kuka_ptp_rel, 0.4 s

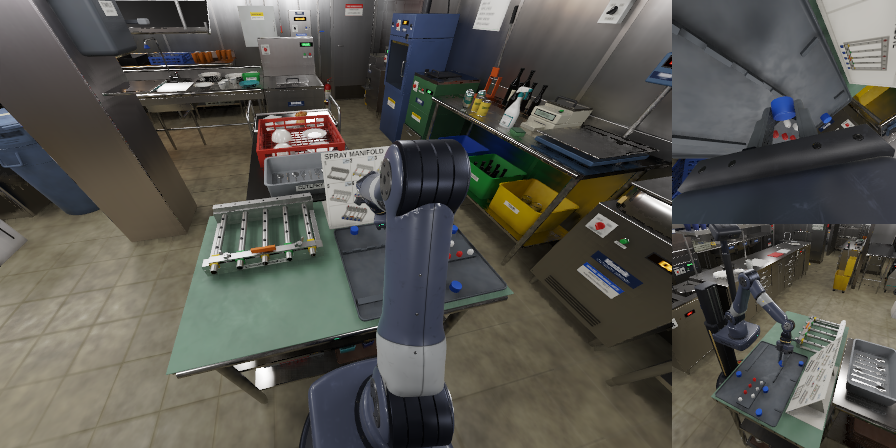R joints 10 36 84 -34 56 -52, 531 -186 99, 5 -48 -87, 87 -41 28, 31. Torso joints 526. Base. Camera 21 135 656, 70 -16 -69, -22 -98 0

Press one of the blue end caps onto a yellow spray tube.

PTP_REL {A1 -11.66, A2 -9.45, A3 14.06, A4 0.69, A5 -8.65, A6 25.73}
GRIP(0.0)
